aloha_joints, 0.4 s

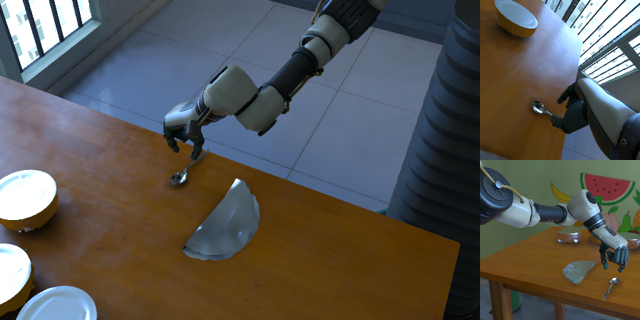R joints 11 30 66 -8 -76 89, 386 -578 72, 0 0 -100, -4 -100 0, 16, tips 15 25 124, 15 69 126, 7 44 75, -10 40 66, -21 39 60. Torso joints 444. Camera 1053 -134 858, -63 -30 -71, -44 90 2
[0.194, 0.519, 1.149, -0.143, -1.334, 1.546, 0.17, 0.015, 0.025, 0.124, 0.015, 0.069, 0.126, 0.007, 0.044, 0.075, -0.010, 0.040, 0.066, -0.021, 0.039, 0.060, 0.444]

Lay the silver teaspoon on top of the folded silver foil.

[0.245, 0.474, 0.962, -0.203, -1.194, 1.572, 0.17, 0.015, 0.025, 0.124, 0.015, 0.069, 0.126, 0.007, 0.044, 0.075, -0.010, 0.040, 0.065, -0.021, 0.039, 0.059, 0.444]
